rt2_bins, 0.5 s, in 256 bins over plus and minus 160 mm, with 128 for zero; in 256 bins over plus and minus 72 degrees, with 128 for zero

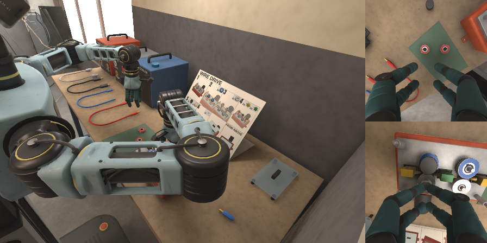R 423 -167 940, 5 -5 -100, -12 99 -5, 2, tips 19 -10 129, 19 9 129, -19 6 128, -19 -6 128. L 438 150 1002, 0 0 -100, -64 -77 0, 28, tips 19 22 131, 19 -22 131, -19 -21 131, -19 22 131. Base. Camera 92 -562 1456, 55 60 -58, 76 -65 6

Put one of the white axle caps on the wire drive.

0 128 127 125 128 128 128 255 128 128 128 128 128 128 128 128 128 128 128 128 128 128 128 128 128 128 191 128 128 128 128 128 128 128 128 128 128 128 128 128 128 128
